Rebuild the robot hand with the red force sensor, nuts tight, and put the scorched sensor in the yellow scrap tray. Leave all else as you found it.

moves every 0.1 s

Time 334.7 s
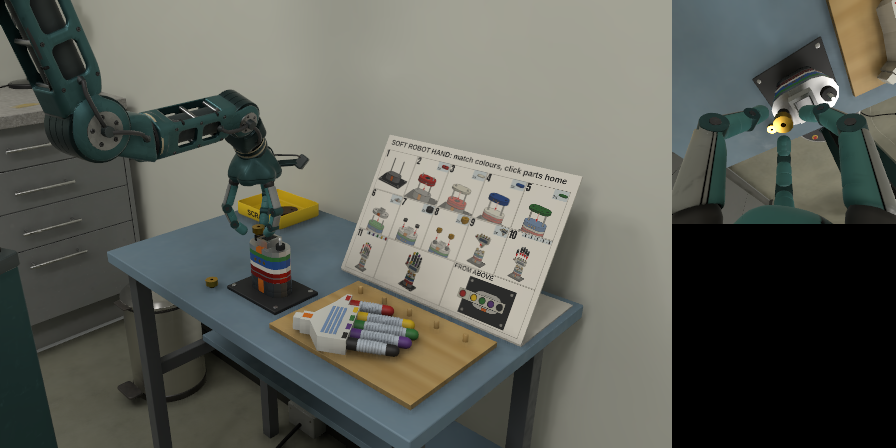C522 R461611530500600499475499403041t500471653i525515652m475514652e415546463

R501498501500445501500
R501500501500442501500
R501500501500441500500
R501500500500441500500
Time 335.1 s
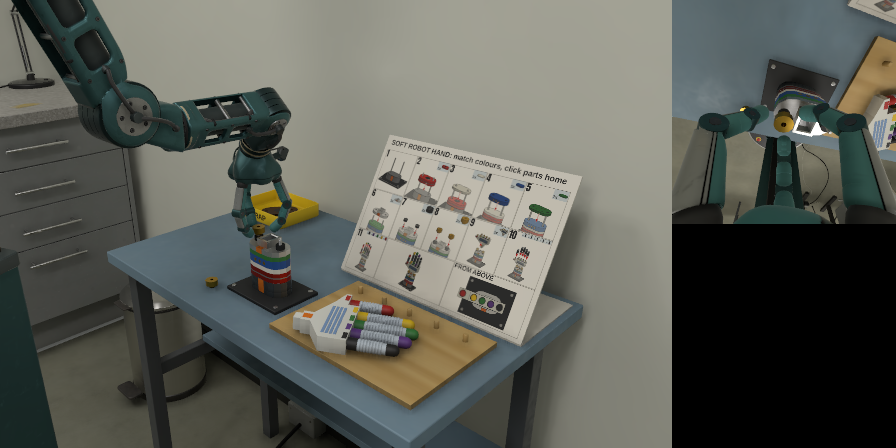C522 R461611530500600499551499414041t500471653i525515652m475514652e425542470

R501499500500441501500
R500499500500442501500
R500499500499442500500
R500500500499442500500
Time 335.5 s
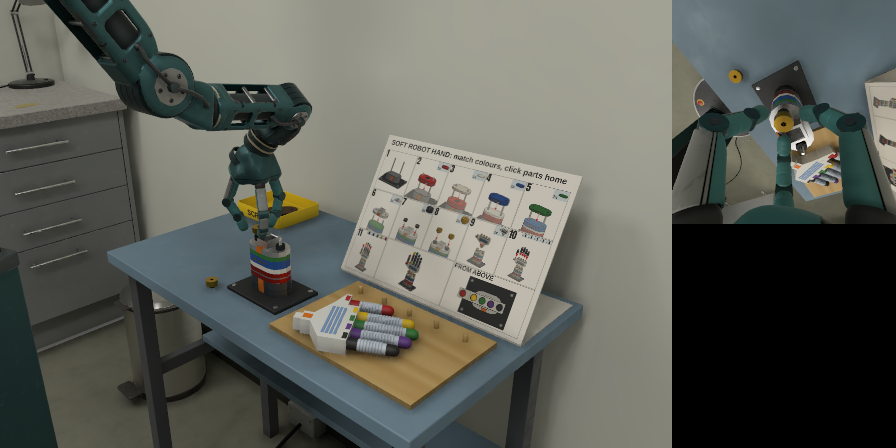C522 R461611530501600501600499490041t500471653i525515652m475514652e435534482

R500500501499441500500
R499500501499441500500
R499499500499442500500
R500499500499442500500
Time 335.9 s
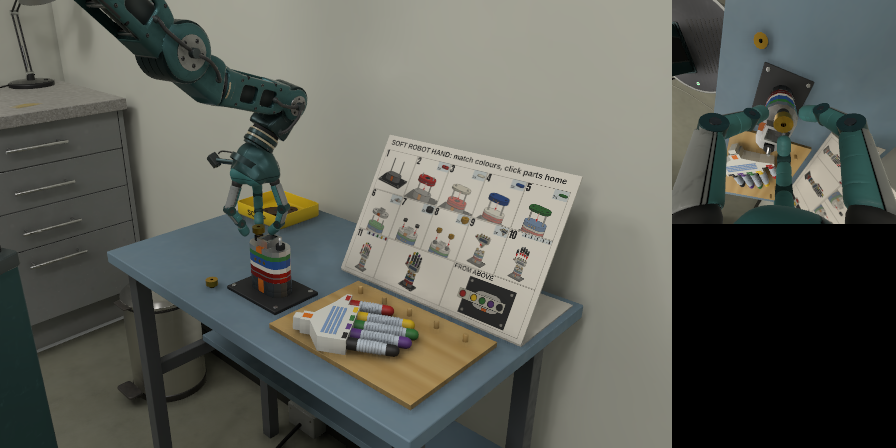C522 R461611530500600501574499567041t500471653i525515652m475514652e438524494

R500499500499442499500
R500500500500441499500
R499500500500441499500
R499500500500442499500
